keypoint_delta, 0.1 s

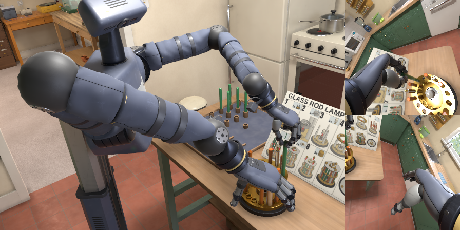R 142 552 541, 0 100 0, 100 0 -3, 96, tips 15 -12 123, 21 106 124, 4 106 125, -13 107 122, -28 104 102. L 305 637 873, 3 100 0, -89 3 45, 5, tips 16 -36 124, 24 -56 125, 7 -56 125, -10 -43 56, -22 -42 51. Base. Camera 892, -5 49 87, 99 11 0

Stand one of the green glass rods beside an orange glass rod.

R500500500 L500504500505500497496500502t501489496i498506498m499507497r500500500l500500500 B500500500
